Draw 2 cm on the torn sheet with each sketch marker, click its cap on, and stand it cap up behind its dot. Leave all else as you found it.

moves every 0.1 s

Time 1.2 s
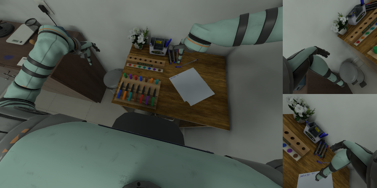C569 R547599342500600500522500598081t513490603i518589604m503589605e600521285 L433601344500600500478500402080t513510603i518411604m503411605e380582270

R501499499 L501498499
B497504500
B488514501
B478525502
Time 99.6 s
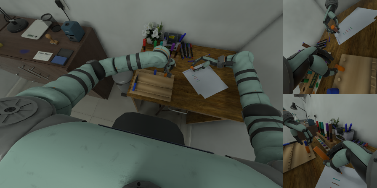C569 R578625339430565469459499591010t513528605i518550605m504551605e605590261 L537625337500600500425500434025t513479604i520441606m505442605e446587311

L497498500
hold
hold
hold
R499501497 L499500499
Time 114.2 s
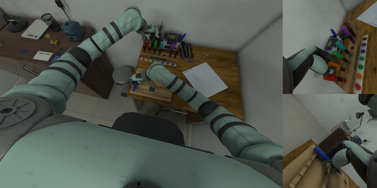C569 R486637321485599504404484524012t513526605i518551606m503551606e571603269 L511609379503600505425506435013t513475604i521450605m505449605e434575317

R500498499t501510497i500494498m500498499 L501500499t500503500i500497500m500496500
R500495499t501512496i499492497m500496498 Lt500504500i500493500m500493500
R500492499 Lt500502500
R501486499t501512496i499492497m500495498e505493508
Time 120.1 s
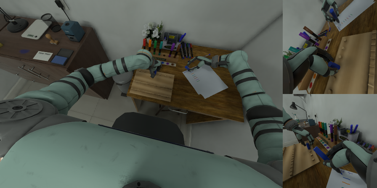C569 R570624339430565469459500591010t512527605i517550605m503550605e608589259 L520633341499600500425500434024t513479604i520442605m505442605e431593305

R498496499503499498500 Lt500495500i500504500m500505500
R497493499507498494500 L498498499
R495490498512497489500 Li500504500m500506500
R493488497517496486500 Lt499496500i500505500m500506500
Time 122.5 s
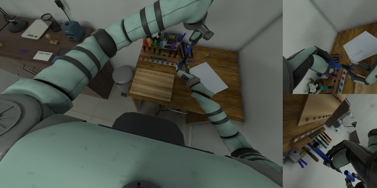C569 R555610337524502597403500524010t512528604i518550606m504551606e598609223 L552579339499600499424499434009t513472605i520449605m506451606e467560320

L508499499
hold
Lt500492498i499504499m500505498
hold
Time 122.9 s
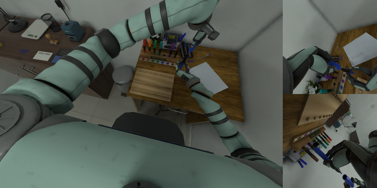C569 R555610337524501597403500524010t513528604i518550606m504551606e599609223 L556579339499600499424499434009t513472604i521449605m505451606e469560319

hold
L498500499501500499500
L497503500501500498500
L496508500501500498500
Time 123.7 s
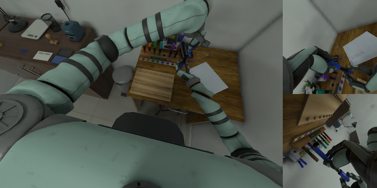C569 R556610337524501597403500524010t513528604i518550606m504551606e599609223 L556585339502600501425503434009t513473605i520450606m506451606e466565319

hold
hold
Rt503513496i499491497m500494498 L498503499t500490497i499504498
L498507499
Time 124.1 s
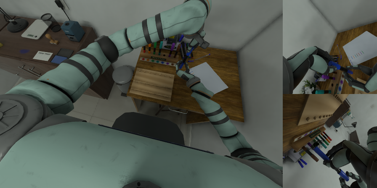C569 R556610337524501597403500524010t513528604i518550606m504551605e599609223 L555586339502600501425503434009t513473605i520450605m506451606e466566319

Rt502514496 L499510499
Rm500495498 L499511499
L499509499
L499506499
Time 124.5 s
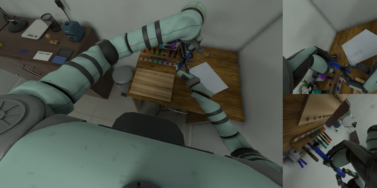C569 R556610337524501597403500524010t513528605i517550606m503550606e599609223 L556591339503600501425503434009t513472605i520450605m506451606e465568318

Lt500490497
L498500499t500488496i499505499m499506498
L498498499t500487495i499506498
L498496500i498507498m500507497
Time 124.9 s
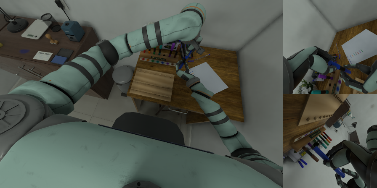C569 R555610337524501597403500524010t514528605i517550606m503550606e598609223 L556591339503600501425503434009t513471604i520449605m505451606e465569318

hold
L499498499t500490497i499506498m500507497
Lt500491498i499505499m499505498
hold
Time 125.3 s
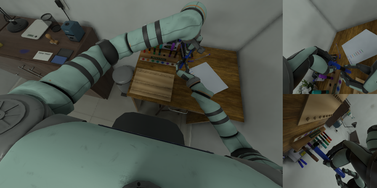C569 R555610337524501597403500524010t513528605i517550606m503550606e599609223 L556591339502600501425503434009t513472604i520449605m506451606e465568318

Rt501510497i500493498m500496498 Lt500492498i499504499
Rt500503499i500498499m500499499 Lt500493498i499503499m500504499
Rt500499500i500501500m500501500 Lt500494498m500503499
R499498498t500499500i500501500m500501500 Lt500495499
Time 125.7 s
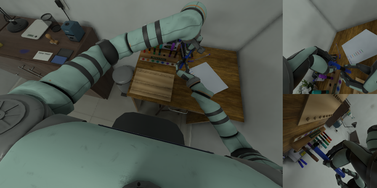C569 R556610337524501597403500524012t513527605i517551606m503551606e599609223 L556591339502600501425503434010t513472605i520449606m505451606e465568318

Rt500498500i500502500m500502500 Lt500496499i500503499
R498498498t500498500i500502500m500502500
R498499498t500495500i500506500m500506500 Li500502499
R498499496
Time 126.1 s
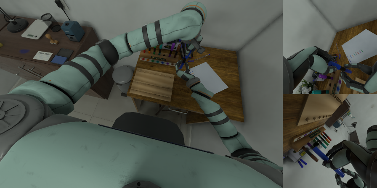C569 R555610337524501597403500524017t513524605i517554606m503554606e598609223 L556591339502600501425503434010t512473605i520449605m505451606e465568318

R498499494 L498498500
R496498488 L494499503
R494498481 L488499508500500499500
R493498475 L480500516
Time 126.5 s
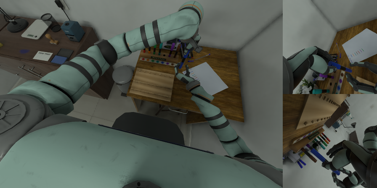C569 R554610333524501597403500524024t513521605i517558606m503558606e597610218 L554591340503600501424503434010t512473605i520449605m505451606e463569318

R492498472 L472501523501500498500
R493498474 L466503529502500498500
R494499478 L463504532502500497500
R495499484 L465505530503500496500
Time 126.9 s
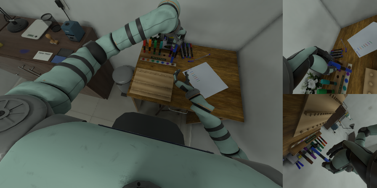C569 R552610322524501597403500524024t513521605i517558606m503558606e596610207 L542593352505600503425506435010t512473605i520449605m505451606e450571320

R496499490 L470505526505500494500
L477507520507500491500
L482508514508499489500
R500498499 L487508509508499490500
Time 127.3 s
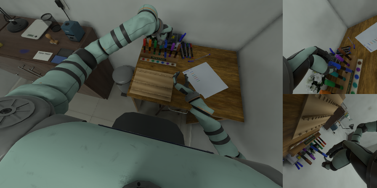C569 R551610318524501597403500524024t513521605i517558606m503558606e595610205 L530596363517598511426520436010t512473605i520449605m505451606e438578317

L491507506508500491500
L494506504506500493500
L497503502504500495500
hold
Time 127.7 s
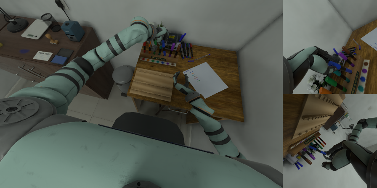C569 R551610318524501597403500524024t513521605i517558606m503558606e595610205 L527599366529593521430536438010t512473605i520449605m505451606e433584313

hold
L500499499
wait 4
R500499499
hold
hold
hold
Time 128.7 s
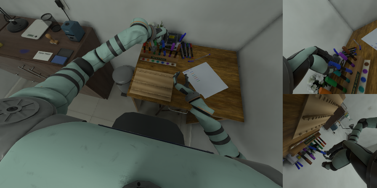C569 R551610318524501597403500524024t513521605i517558606m503558606e595610205 L527599366529593522430536438010t512473605i520449605m505451606e433584313

L500500499501500500500
L500501499502499501500
L500502498503499501500
L500503498503499501500
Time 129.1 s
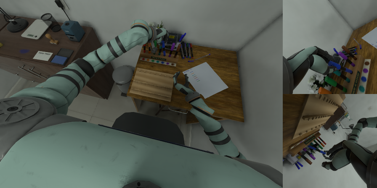C569 R551610318524501597403500524024t513521605i517558606m503558606e595610205 L528601366528593524430537439010t512473605i520449605m505451606e433585312

L499503499
L498503498
L498501498500500501500
L499499499499500502500
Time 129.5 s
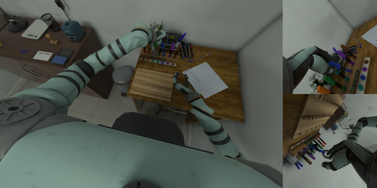C569 R551610318524501597403500524024t513521605i517558606m503558606e595610205 L527602366527593526430537439010t512473605i520449605m505451606e433586311

L503498502496500505500
L508497506494500508500
L512496508493500510500
L513497508492500511500
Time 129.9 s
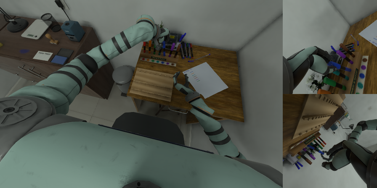C569 R551610318524501597403500524024t513521605i517558606m503558606e595610205 L530602368516597518427524436010t512473605i520449605m505451606e440580316

L513498509492500510500
L512500508493500509500
L509503506495499507500
L507506505497499505500
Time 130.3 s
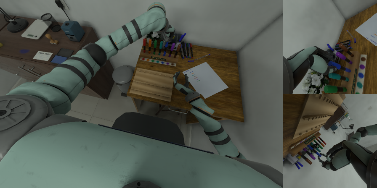C569 R551610318524501597403500524024t513521605i517558606m503558606e595610204 L535604372503600507425507434010t512473605i520449605m505451606e452572319

L504508502499500503500
L501509500
L500507500
L499505500
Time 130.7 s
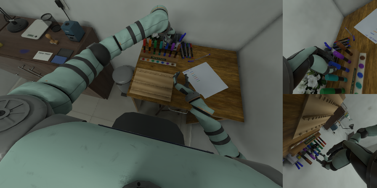C569 R551610318524501597403500524024t513521605i517558606m503558606e595610204 L536608373500600506425504434010t512473605i520449605m505451606e455573319

hold
hold
hold
L499499499t500497499i500501500m500501499
L499500499t500499500i500501500m500501500
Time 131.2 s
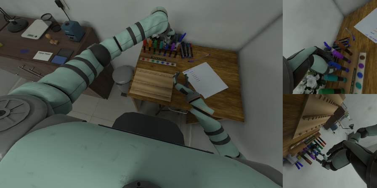C569 R551610318524501597403500524024t513521605i517558606m503558606e595610205 L536609373500600506425504434010t512473605i520449605m505451606e455573318

Lt500501500i500499500m500499500
L499500499t500502500i500498500m500498500
Lt500503500i500497500m500497500
Lt500503500i500497500m500497500
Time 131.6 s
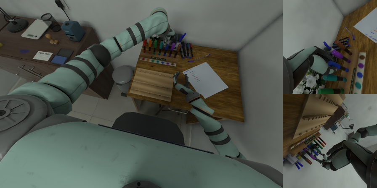C569 R551610318524501597403500524024t513521605i517558606m503558606e595610205 L536609373500600506425504434014t512475605i520447605m505449606e455573318

L499495499t500505500i500494500m500492500
L499490499i500496500
L499485498m500495499
L498482495
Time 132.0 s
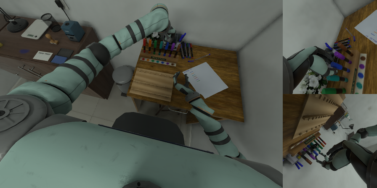C569 R551610318524501597403500524024t513521605i517558606m503558606e595610204 L536605372500600506425504434025t512480605i520442605m505442605e455572319

L495481488
L490481480
L481482472
L473483466499500500500
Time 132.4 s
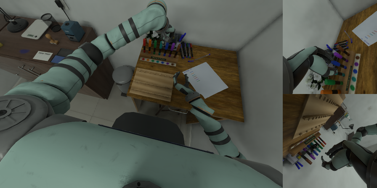C569 R551610318524501597403500524024t513521605i517558606m503558606e595610204 L530597363500600507425505434025t512480605i520442605m505441605e447572320

L469484467
L470485473
L477488481
L485492487
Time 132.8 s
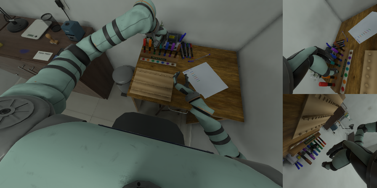C569 R551610318524501597403500524024t513521605i517558606m503558606e595610205 L520592353501600506425505434025t512480605i520442605m505441605e434573319

L492496493
L497498498
hold
hold
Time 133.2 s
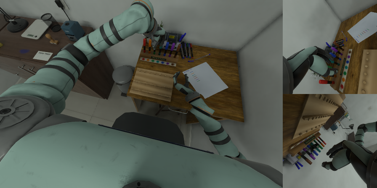C569 R551610318524501597403500524024t513521605i517558606m503558606e595610205 L518592352500600505425504434025t512480605i520442605m505441605e432573319

hold
hold
hold
hold
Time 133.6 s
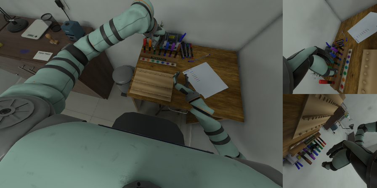C569 R551610318524501597403500524024t513521605i517558606m503558606e595610205 L518592352500600505425504434025t512480605i520442605m505441605e432573319

hold
hold
hold
hold
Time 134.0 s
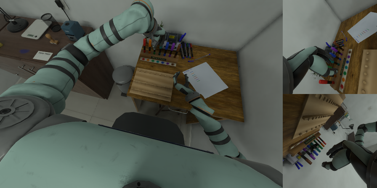C569 R551610318524501597403500524024t513521605i517558606m503558606e595610205 L518592352500600505425504434025t512480605i520442605m505441605e432573319

done
